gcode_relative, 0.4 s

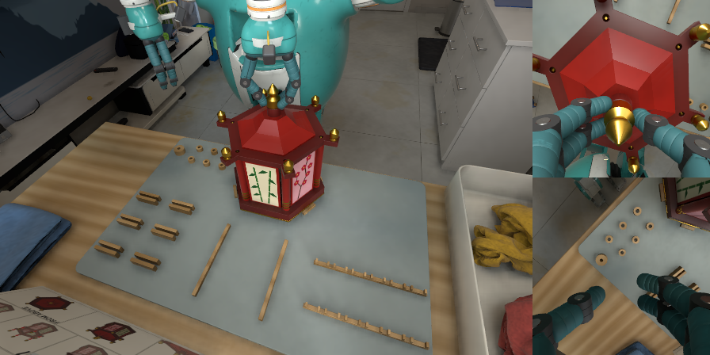R 326 -168 1048, 3 2 -100, 65 76 3, 30, tips 0 -24 145, 12 23 146, -12 23 147. L 358 103 1051, -1 0 -100, 29 -96 0, 17, tips 0 18 145, 12 -17 147, -12 -16 146. Base. Camera 796 265 1340, -62 -27 -74, -33 94 -7

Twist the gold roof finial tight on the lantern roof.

T2 G91 G1 X0.0 Y0.0 Z0.0 A-0.1 B0.1 C-16.9 S2.6
